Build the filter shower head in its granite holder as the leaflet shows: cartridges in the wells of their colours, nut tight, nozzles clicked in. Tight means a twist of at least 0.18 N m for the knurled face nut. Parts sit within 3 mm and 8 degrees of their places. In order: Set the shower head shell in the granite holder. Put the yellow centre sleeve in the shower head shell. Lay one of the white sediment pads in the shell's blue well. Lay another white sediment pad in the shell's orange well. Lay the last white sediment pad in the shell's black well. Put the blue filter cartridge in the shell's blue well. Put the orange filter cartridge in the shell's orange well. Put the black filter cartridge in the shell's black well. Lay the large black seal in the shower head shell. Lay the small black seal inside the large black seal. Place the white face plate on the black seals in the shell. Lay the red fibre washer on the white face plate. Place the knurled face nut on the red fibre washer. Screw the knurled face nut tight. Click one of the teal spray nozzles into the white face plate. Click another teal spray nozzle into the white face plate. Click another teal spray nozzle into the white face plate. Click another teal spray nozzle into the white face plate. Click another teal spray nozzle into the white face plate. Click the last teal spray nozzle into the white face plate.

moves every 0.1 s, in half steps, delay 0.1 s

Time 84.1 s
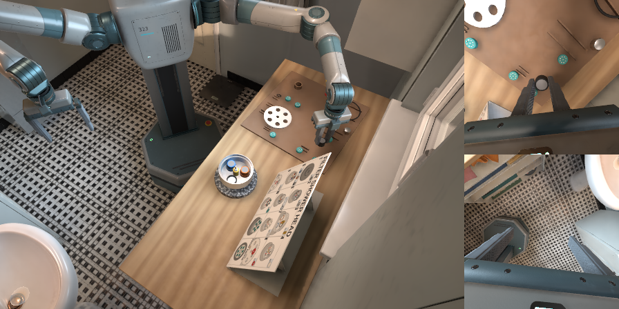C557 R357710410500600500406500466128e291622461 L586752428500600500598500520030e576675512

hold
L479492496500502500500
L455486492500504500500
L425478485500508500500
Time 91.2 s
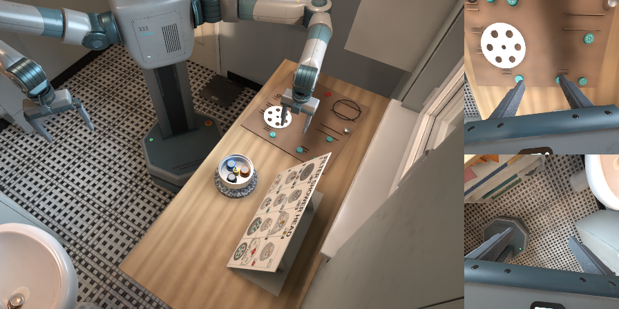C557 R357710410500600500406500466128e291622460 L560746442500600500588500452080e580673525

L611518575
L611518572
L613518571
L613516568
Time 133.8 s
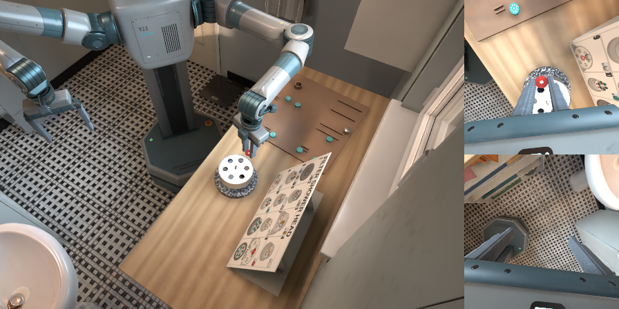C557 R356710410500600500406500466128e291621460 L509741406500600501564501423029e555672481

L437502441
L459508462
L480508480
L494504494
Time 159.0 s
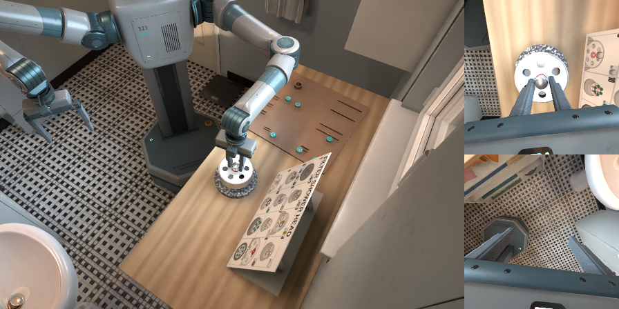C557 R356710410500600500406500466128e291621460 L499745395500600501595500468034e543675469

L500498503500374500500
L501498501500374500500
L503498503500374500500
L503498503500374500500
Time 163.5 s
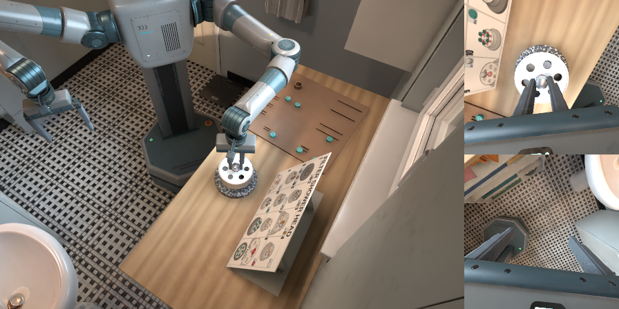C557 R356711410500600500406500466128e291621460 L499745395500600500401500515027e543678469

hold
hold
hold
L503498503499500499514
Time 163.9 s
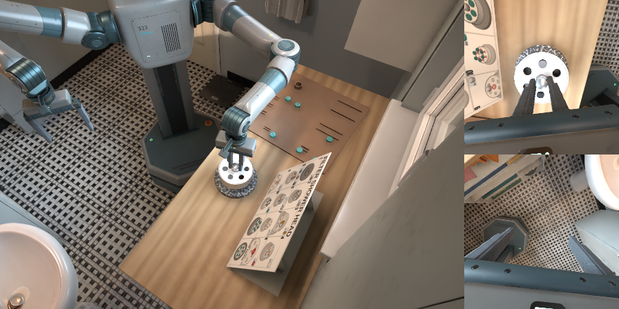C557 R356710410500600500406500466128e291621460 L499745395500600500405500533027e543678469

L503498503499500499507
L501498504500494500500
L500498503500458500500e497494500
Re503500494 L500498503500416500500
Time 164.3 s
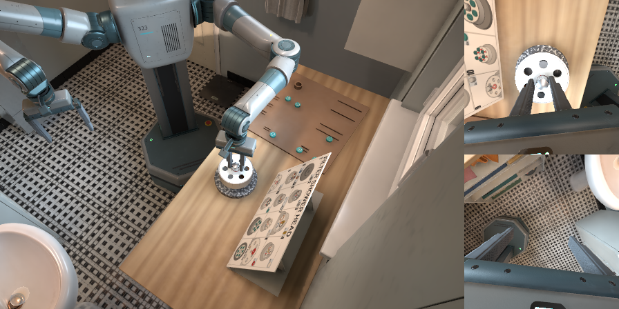C557 R356710410500600500406500466128e291621460 L499745395500600500405500532034e543678469

L500498503499386499500
L500498503500376500500
L501502504499374501500
L501500504499374501500
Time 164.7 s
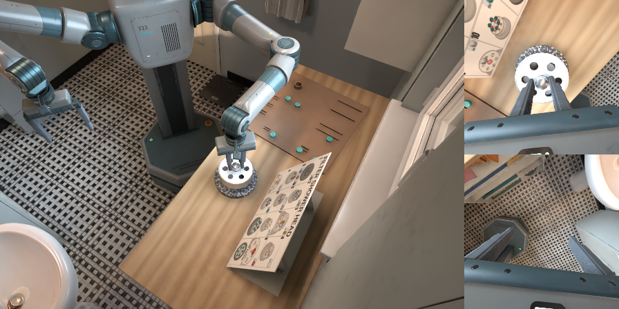C557 R356710410500600500406500466128e291621460 L499745395501600500404501473034e543676468

L501498504500374500500
L500498503500374500500
L500498503500374500500
L501498501500374500500
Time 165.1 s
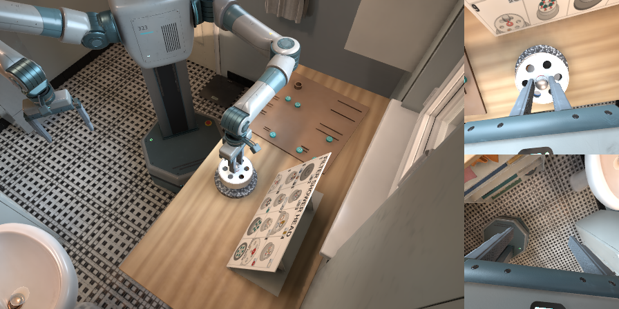C557 R356710410500600500406500466128e291621460 L499745395501600500451501413034e543676468

L501498501500374500500
L500498503500374500500
L501498504499374499500
L501498504499374499500
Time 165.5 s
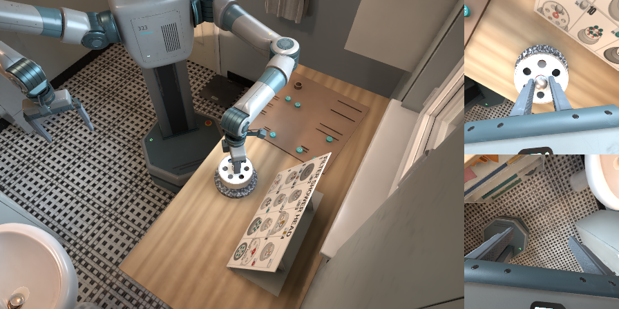C557 R356710410500600500406500466128e291621460 L499745395501600501527501404034e542676468

L503498503500374500500
L500498503499374501500
L500498503500372500500
L500498503499374499500
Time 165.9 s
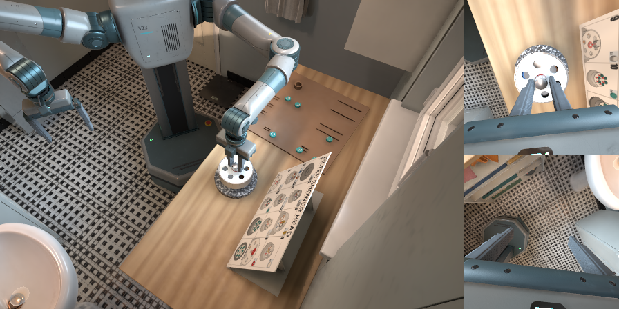C557 R356710410500600500406500466128e291621460 L499745395500600501587500451034e542676468

L501498501500374500500
L501498501500374500500
L503498503500374500500
L501498504499374499500e497494497
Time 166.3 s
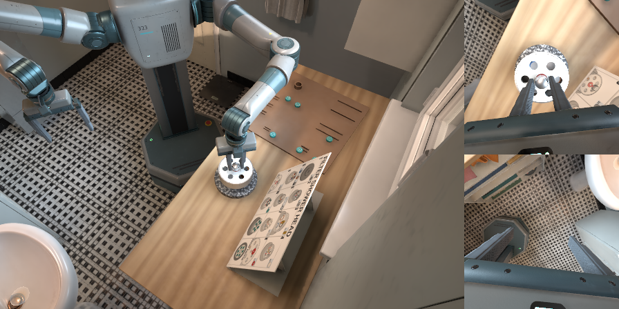C557 R356710410500600500406500466128e291621460 L499745395500600501596500526034e542676468

L500498503499374499500
L500498503500380500500
L500498503500416500500
hold
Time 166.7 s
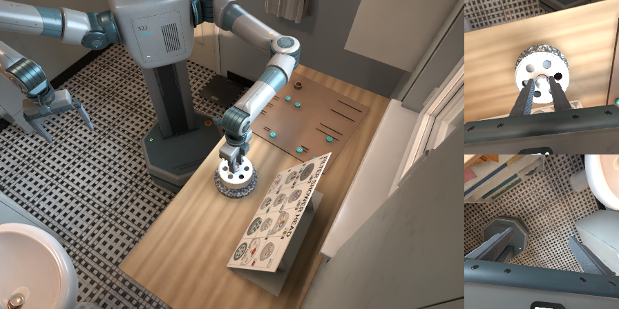C557 R356710410500600500406500466128e291621460 L499745395500600500551500586034e543675469

hold
L501498501500498500500
hold
hold
L501498504500500500480
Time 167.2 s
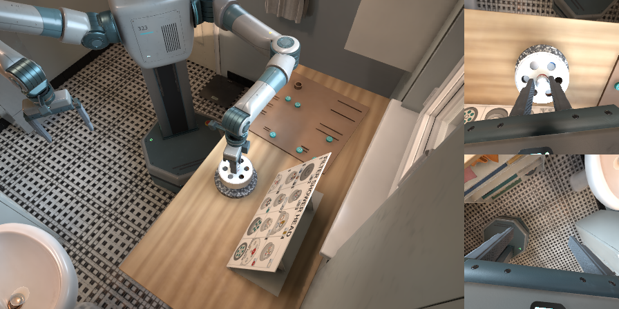C557 R356710410500600500406500466128e291621460 L499745395500600500534500594034e543675469

hold
hold
hold
L500498503500508500500
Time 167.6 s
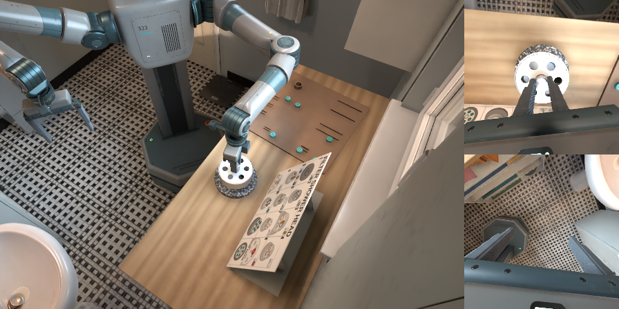C557 R356710410500600500406500466128e291621460 L499745395500600500534500594027e543675469

L500498503500544500500
L501498504500586500500
L501498504500614500500
L501498504500622500500
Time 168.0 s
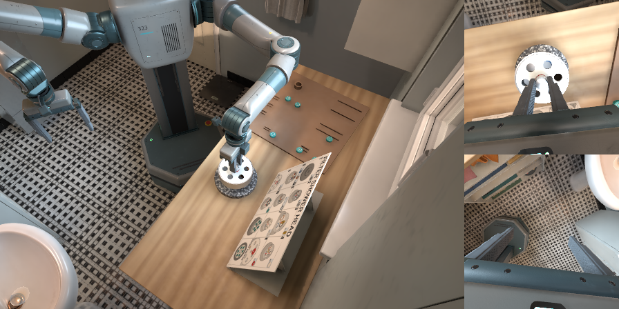C557 R356710410500600500406500466128e291621460 L499745395500600500562500578027e543675469

L503498503500624500500
L503498503500626500500
L503498503500626500500
L503498503500626500500
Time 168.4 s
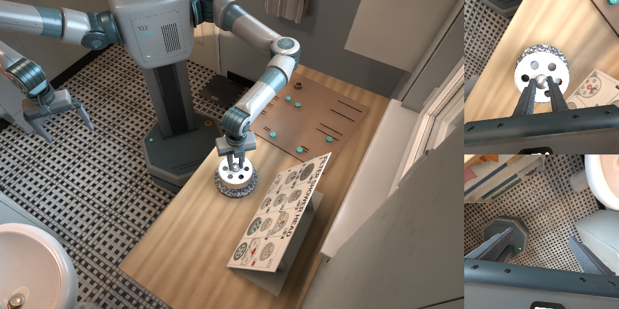C557 R356710410500600500406500466128e291621460 L499745395499600501599501513027e543676469

L503498503500626500500e494494497
Re506498494 L503498503499626499500
L503498503499626499500e494500494
L503498503499626499500
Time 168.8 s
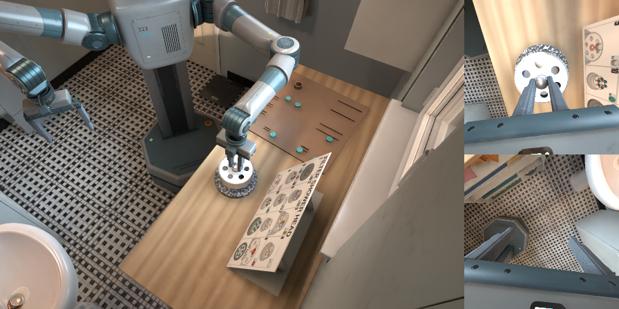C557 R356710410500600500406500466128e291622461 L499746395500600501579501439027e543676469

L503498503499626499500
L501498501499628499500
L501498501499628499500
L503498500500626500500
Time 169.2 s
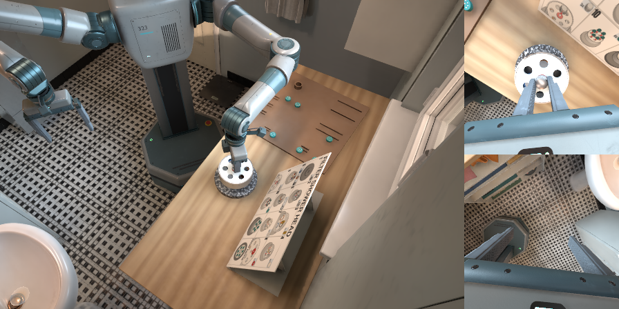C557 R356710410500600500406500466128e291621460 L499746396500600500513500401027e543677469

L503498500500626500500
L503498500500626500500
L501498501497626500500
L501498501497626500500
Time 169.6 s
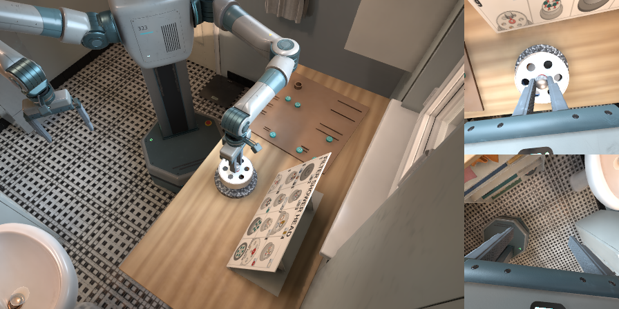C557 R356710410500600500406500466128e291621460 L499746395500600501439501421027e542677468

L501498501497626500500
L501498501499626499500
L501498501500626500500
L501498501500620500500
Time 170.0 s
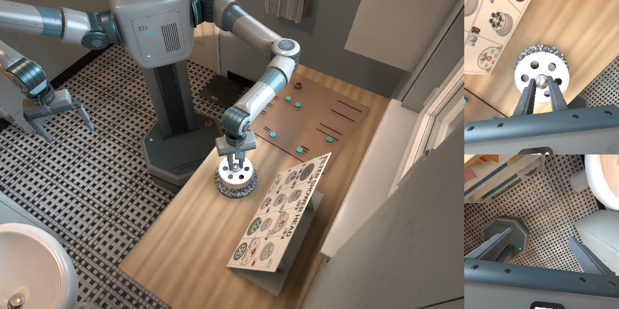C557 R356710410500600500406500466128e291621460 L499746395500600500401500486027e543678469

L501498501500584500500
hold
hold
hold
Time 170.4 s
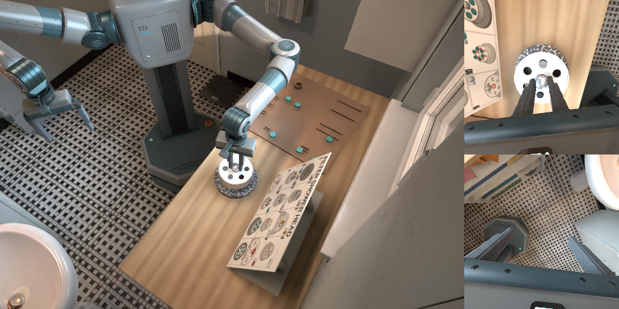C557 R356710410500600500406500466128e291621460 L499746395500600500405500532027e543678469

hold
L501498501499500499514
L501498501497500500507
L500498503499494501500
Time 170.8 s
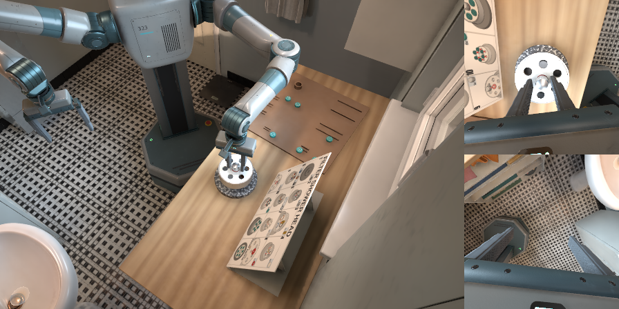C557 R356710410500600500406500466128e291621460 L499746395500600500405500532041e543678469

L501498504500458500500e496496496
L500498503500416500500
L500498503500386500500
L500500503500376500500
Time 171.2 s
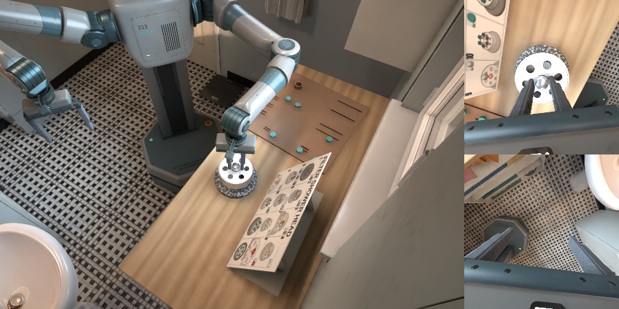C557 R356710410500600500406500466128e291620460 L499745395500600500400500501034e543677469

L501498504500374500500
L501498504500374500500
Re506500497 L501498504500374500500e497496497
L501498504500374500500
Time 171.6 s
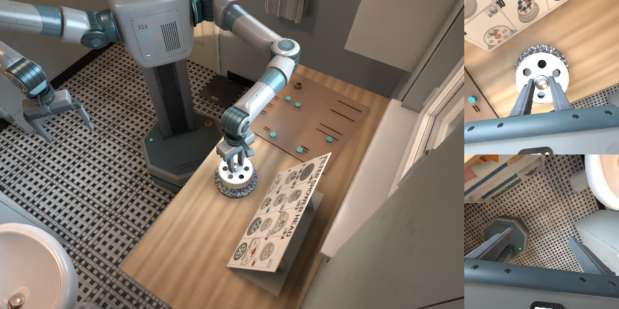C557 R356711410500600500406500466128e291620460 L499746395501600500428500430034e543678469

L501498501500374500500
L501496501500374500500
L501498501499374499500
L500498503499374499500
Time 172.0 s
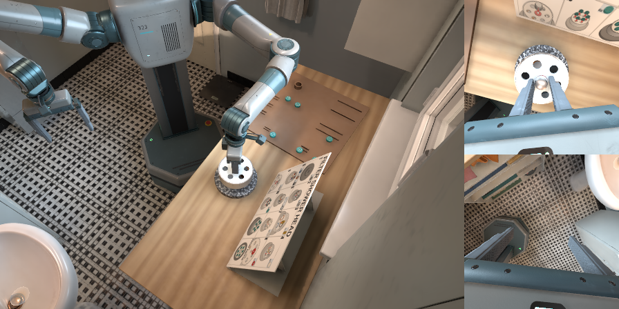C557 R356710410500600500406500466128e291620460 L499746395501600501498501400034e542677468

L500498503499374499500
L501498504499374501500
L503498503499374501500e499496499
L503498503500374500500
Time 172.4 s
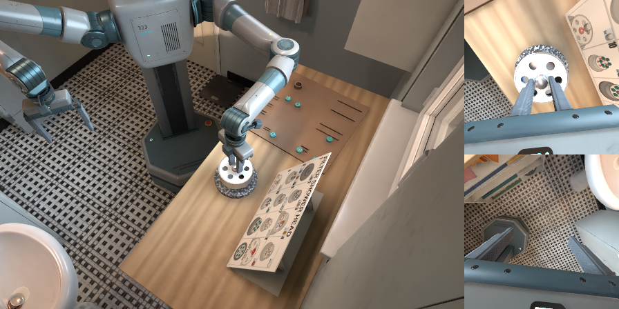C557 R356710410500600500406500466128e291620460 L499746395500600501569500428034e542677468

L500498503500374500500
L500498503500374500500
L500498503500374500500
L501498501500374500500
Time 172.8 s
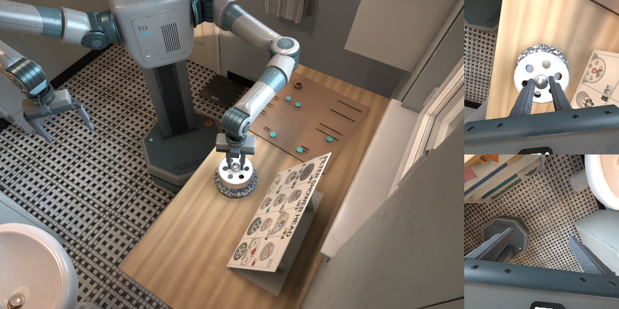C557 R356710410500600500406500466128e291621460 L499746395500600501600500498034e542676468

L501498501499374499500
L500498503499374499500
L500498503500374500500
L500498503500382500500
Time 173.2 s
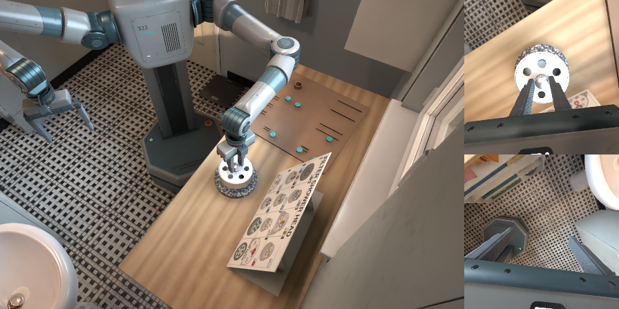C557 R356710410500600500406500466128e291621460 L499746395500600500573500569034e543676469

L503498503500418500500
L501498504500458500500
hold
L500498503
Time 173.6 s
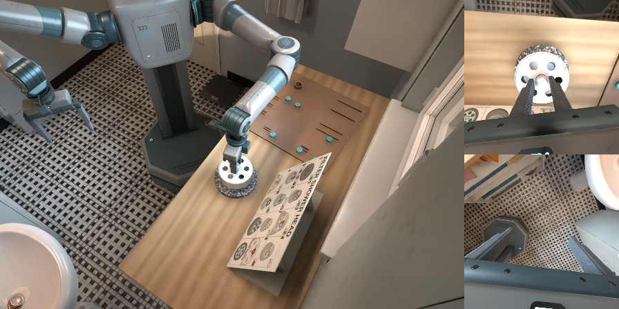C557 R356710410500600500406500466128e291621460 L499746395499600500534500594034e543676469

hold
L501498501500500500480
hold
hold
hold
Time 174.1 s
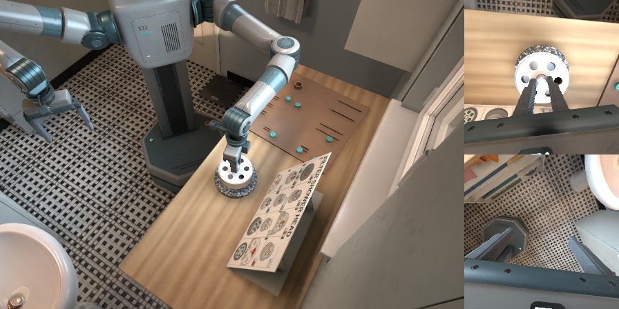C557 R356710410500600500406500466128e291621460 L499745395499600501534500594027e543676469

L500498503500508500500
L500498503500544500500e497496500
L500498503500586500500
L500498503500614500500
L501498504500622500500
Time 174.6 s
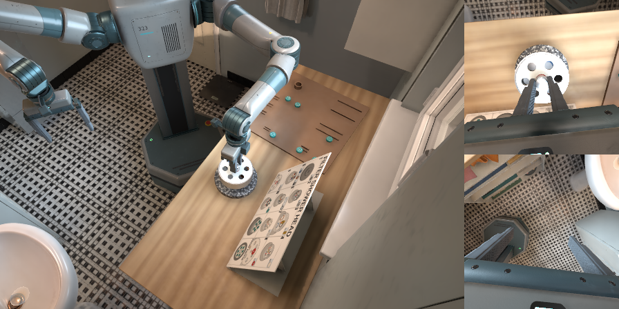C557 R356711410500600500406500466128e291621460 L499745395499600501555500584027e542675468

L503498503499624501500
L503498503499626501500
L503498503500626500500
L503498503500626500500
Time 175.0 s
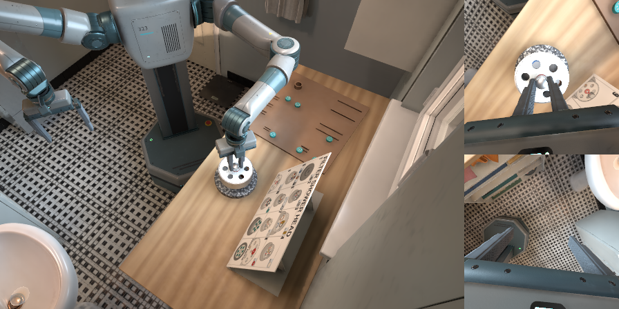C557 R356710410500600500406500466128e291621461 L499746395499600501598500522027e543676469

L501498501500626500500
L503498503499628499500
L503498503499628499500
L503498503499626499500e496496496
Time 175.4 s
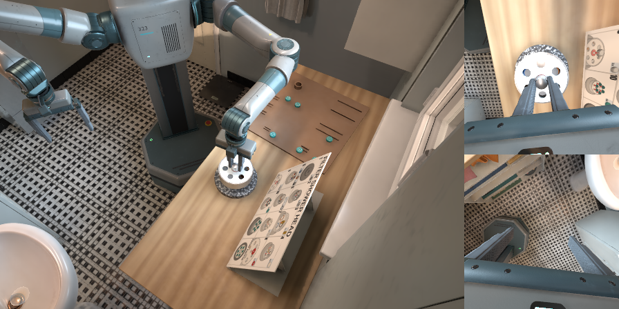C557 R356710410500600500406500466128e291621461 L499746395500600501585501447027e542677468

L501498501500626500500
L501498501500626500500
L501498501500626500500
L501498501499626501500
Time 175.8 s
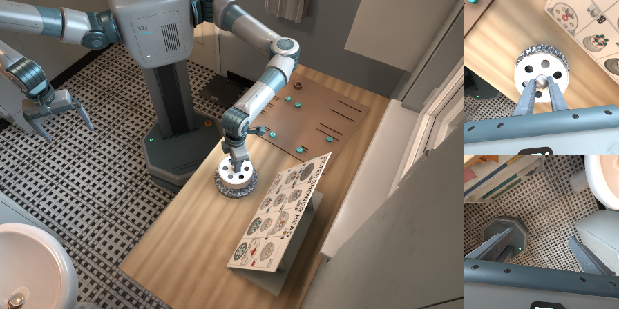C557 R356710410500600500406500466128e291621460 L499746395500600501522501403027e542677468

L501498501499626501500
L501498501499626501500
L501498501497626500500
L501498501497626500500
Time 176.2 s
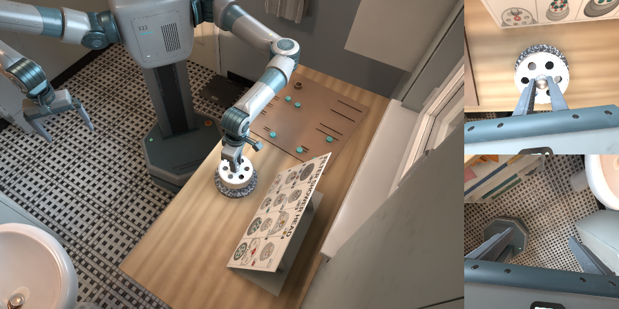C557 R356710410500600500406500466128e291621460 L499746395500600501447501415027e543677468

L501498501500626500500
L501498501500626500500
L501498501500626500500
L501498501499620501500
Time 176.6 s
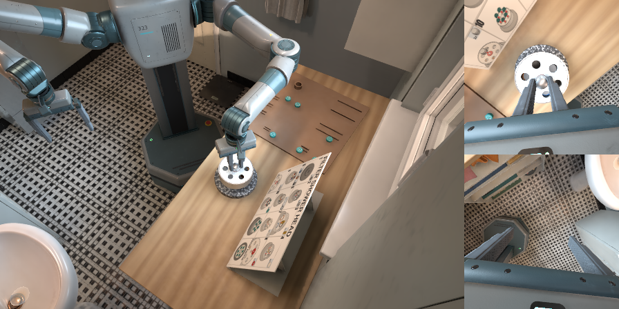C557 R356710410500600500406500466128e291621460 L499746395500600500403500477027e543678469

L501498501499584501500
hold
L501498501499514499500
hold
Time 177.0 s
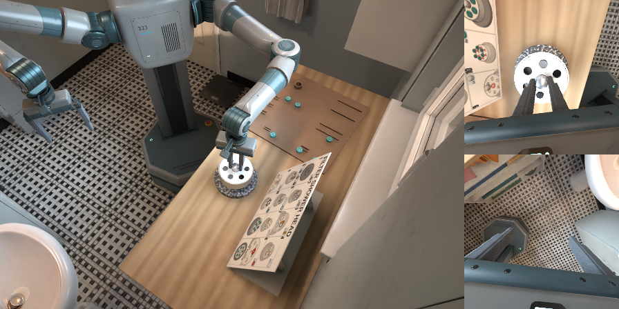C557 R356710410500600500406500466128e291621460 L499746395500600500405500531027e543678469

hold
L501498501499498499514
L501498501499498501507
hold
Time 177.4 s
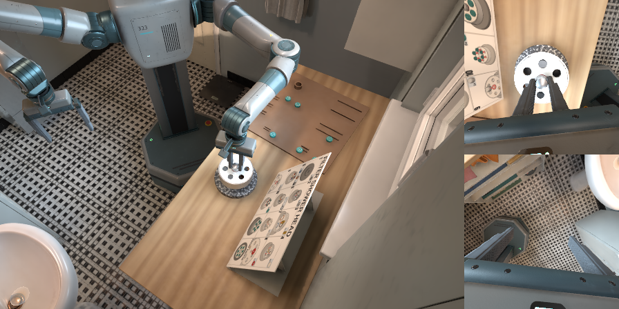C557 R356710410500600500406500466128e291621460 L499746395500600500406500533029e543678469

L500500503500500500500
L500500503499494499500
L500498503499458499500e494496494
L501498504500416500500
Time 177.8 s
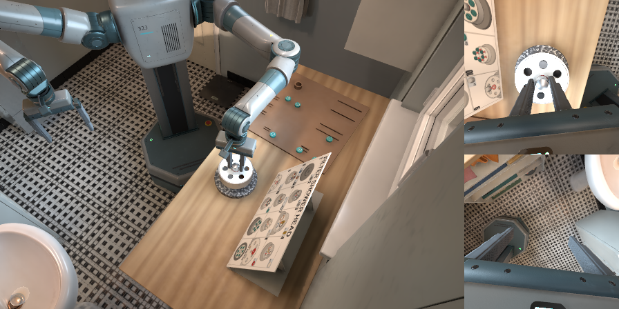C557 R356710410500600500406500466128e291621460 L499746395500600500405500532034e543678469

L501498504500386500500
L501500504500376500500
L501498501500374500500
L500498503500374500500
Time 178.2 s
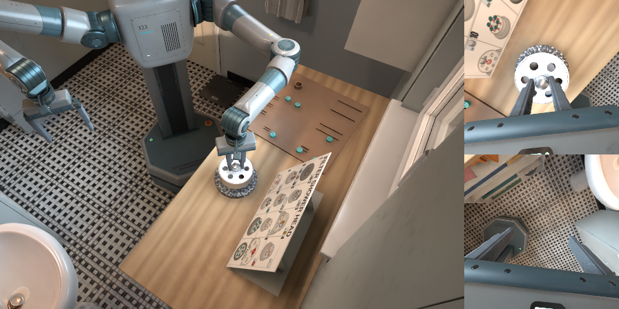C557 R356710410500600500406500466128e291620460 L499746395501600500404501472034e543678469

L500498503500374500500e496494499
L501498504499374501500
L503496503499374501500
L503496503500374500500
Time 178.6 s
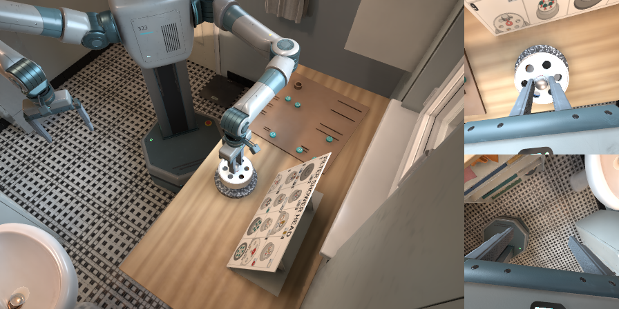C557 R356711410500600500406500466128e291621460 L499746395501600500451501413034e542677468

L500498503500374500500
L500500503500374500500
L500498503500372500500
L501498504500372500500
